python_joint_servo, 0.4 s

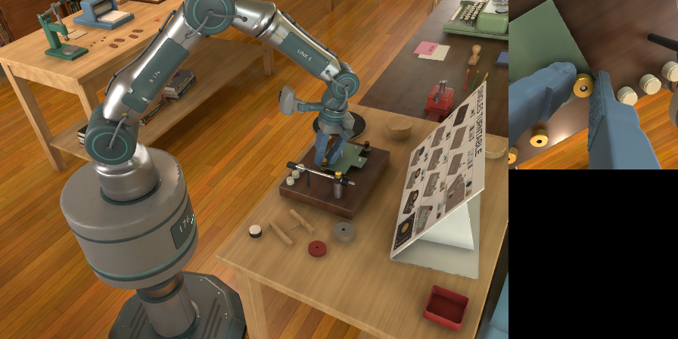R joints -21 40 94 -2 59 -95, 533 182 71, -21 -11 -97, -87 -44 23, 18. Torso joints 138. Base. Camera 662 -810 876, -24 73 -63, 97 23 -10
arm.servo_j([-0.361, 0.705, 1.640, -0.036, 1.027, -1.658])
arm.gripper.move(0.018)
torso.move(0.138)
base.move(0.000, 0.000, 0.000)

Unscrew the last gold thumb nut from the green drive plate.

arm.servo_j([-0.429, 0.665, 1.729, -0.267, 0.895, -2.406])
arm.gripper.move(0.013)
